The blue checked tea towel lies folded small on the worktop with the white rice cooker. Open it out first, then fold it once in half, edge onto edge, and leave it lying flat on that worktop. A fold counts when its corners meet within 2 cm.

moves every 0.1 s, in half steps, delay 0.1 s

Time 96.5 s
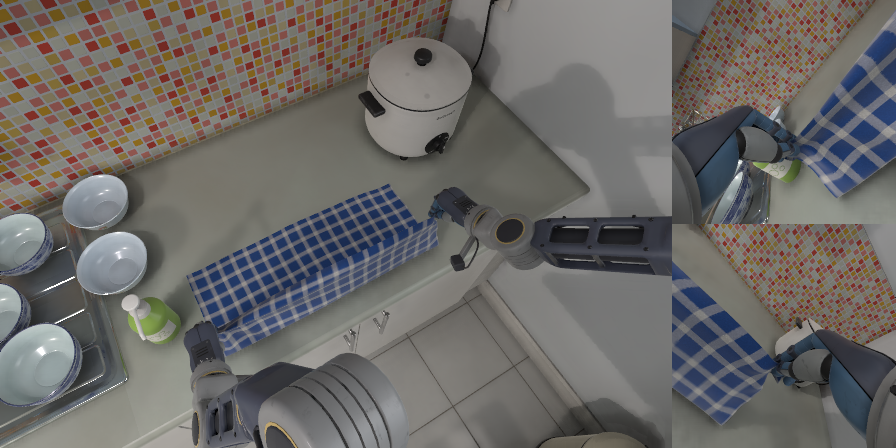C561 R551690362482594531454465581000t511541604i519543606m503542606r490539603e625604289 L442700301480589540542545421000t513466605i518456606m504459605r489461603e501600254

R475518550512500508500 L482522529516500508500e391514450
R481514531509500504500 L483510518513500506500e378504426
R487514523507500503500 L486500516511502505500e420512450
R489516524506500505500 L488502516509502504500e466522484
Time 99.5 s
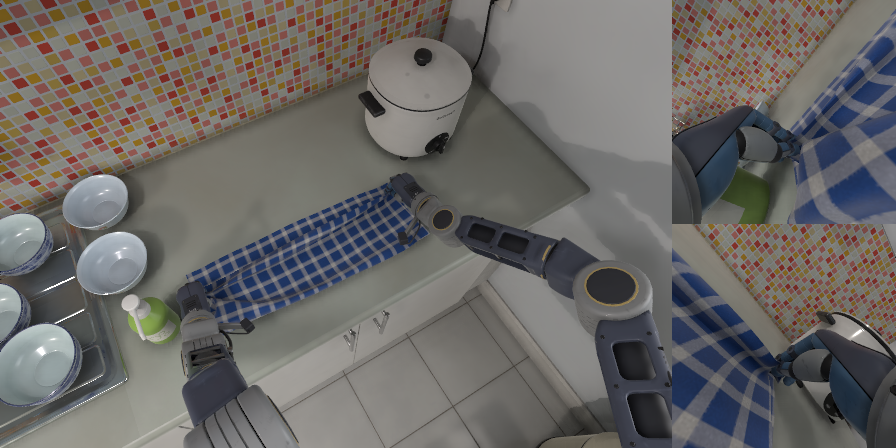C561 R534722394474586545457448574000t511541604i519543606m503542606r490539603e606656301 L427723327484593533544537418000t513465605i519456606m504459605r489461603e478627251

L501502498472500485500
L503506497475500486500
L501504498477500487500
L498504499478500490500e439550445
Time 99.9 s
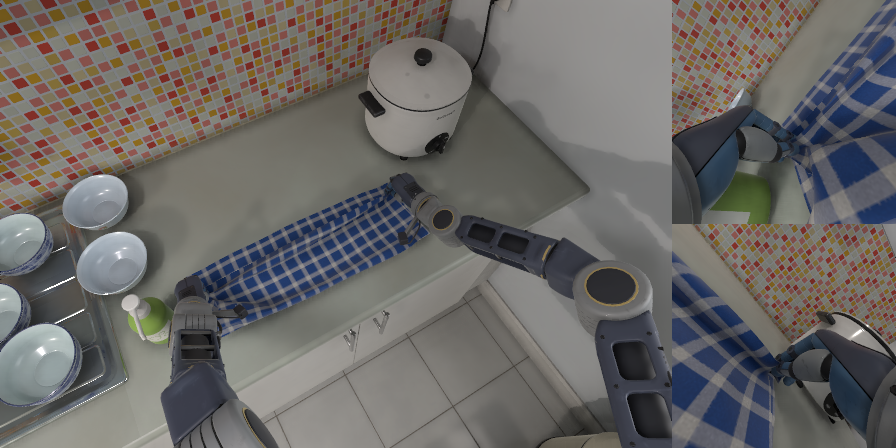C561 R534722394474586545457448574000t511541604i519543606m503542606r490539603e606656301 L427724327495599514547515413000t513465605i519456606m504458605r489461603e472627246

L495502496481500489500
hold
hold
hold
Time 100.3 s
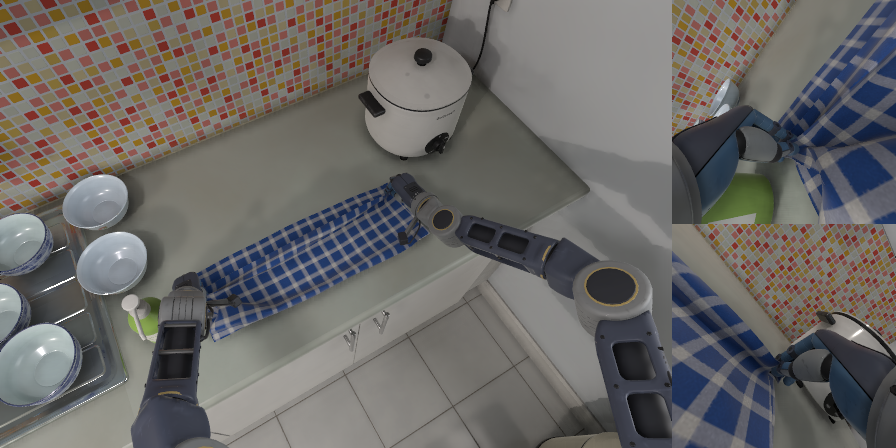C561 R534722394474586545457448574000t511541604i519543606m503542606r490539603e606656301 L427724327502600501548500412000t513464605i519456606m504459605r489461603e462635238

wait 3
Lt506460473i496527484
Lt504473484i497516492m500504496r499493501
Lt501501498i499496499m499488500r499483501
Lt500523500i500480499m500478500r499477501
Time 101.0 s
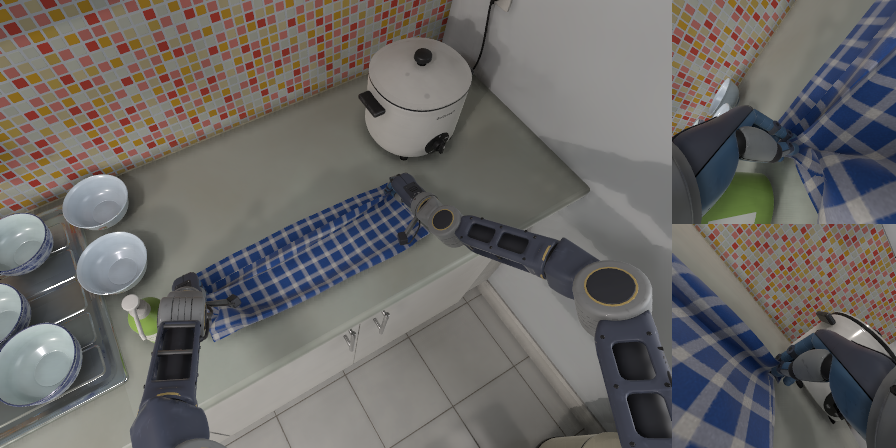C561 R534722394474586545457448574000t511541604i519543606m503542606r490539603e606656301 L426724327502600501548500412000t513464604i519456606m504458605r489461603e462635238

Lt500526500i499479499r500480500
Lt500525500i498477498m500483500r502489499
Li497483498m500489500r501492498
Lt500508500i497489498m500491500
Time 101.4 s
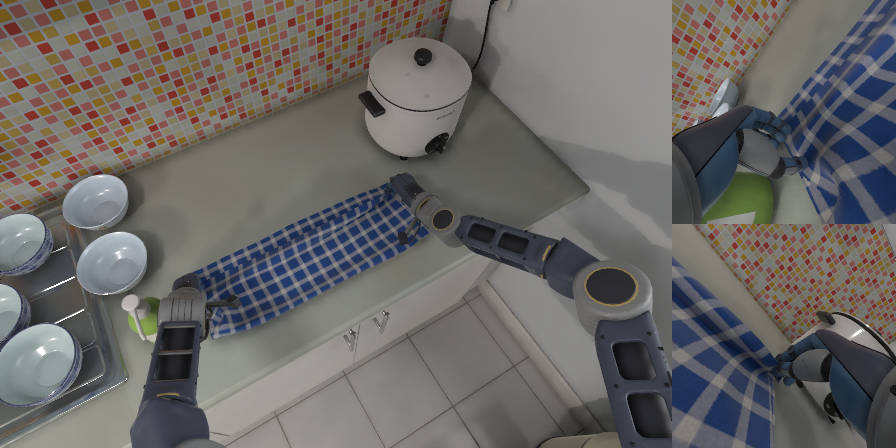C561 R534722395474586545457448574000t511541604i519543606m503542606r490539603e606656301 L426724326502600501548500412041t513488604i518433605m503436605r489437603e462635237

Lt500500501i500500501
Lt500497501i501506502
Lt500489500m500501500r500502500
Lt501478496i500512499m500507499
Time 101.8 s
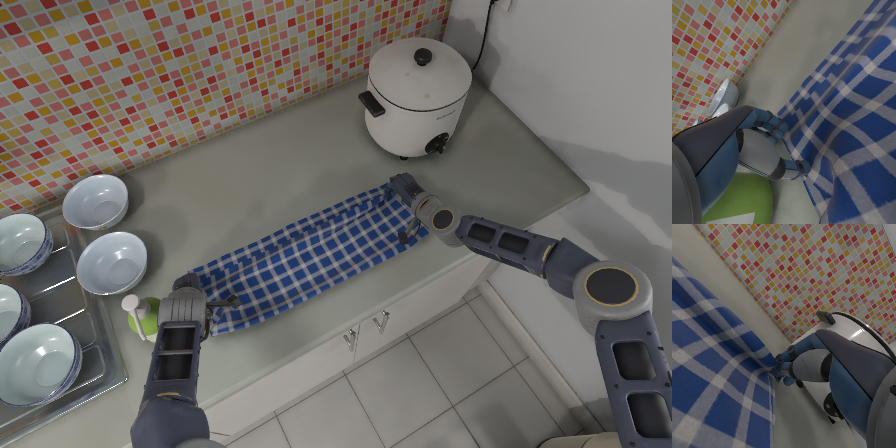C561 R534722394474586545457448574000t511541604i519543606m503542606r490539603e606656301 L427724327502600501548500412048t513490605i517430605m503430605r489433602e462635238

Lt502467490i500517497m500511498
Lt502473491i500516497m500511498r500504500
Lt499516503i501494501m500497501r500498500
L500498500
